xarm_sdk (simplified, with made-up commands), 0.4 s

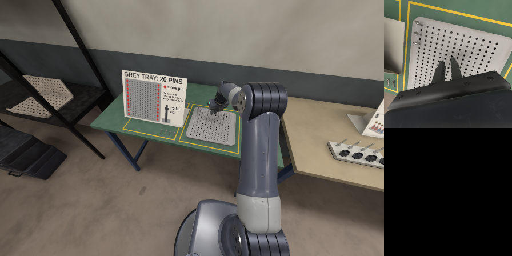R 659 193 75, 22 21 -95, 51 -86 -7, 16. Base. Camera 16 173 665, 62 16 -77, 25 -97 0
arm.set_servo_cartesian([658.6, 193.1, 75.0, -175.9, -16.9, 29.8])
arm.set_gripper_position(126)
base.move(0.0, 0.0, 0.0)

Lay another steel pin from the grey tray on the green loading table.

arm.set_servo_cartesian([676.1, 279.3, 65.2, -177.9, -26.3, 40.1])
base.move(0.0, -0.2, 0.0)
